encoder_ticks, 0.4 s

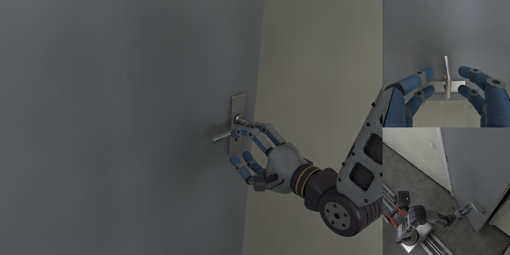R joints -58 32 133 -13 -75 3, 598 567 1019, 34 94 0, 0 0 100, 41, tips 18 -28 147, 18 29 147, -18 29 147, -18 -29 147. Torso joints 353. Base. Camera -53 266 1395, 75 50 -43, 56 -83 1
1393,2409,3565,1901,1194,2087,41,18,-28,147,18,29,147,-18,29,147,-18,-29,147,353,0,0,2048

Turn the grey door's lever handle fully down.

1378,2443,3453,1912,1271,2100,27,18,-19,144,18,15,143,-18,15,143,-18,-16,144,353,0,0,2048
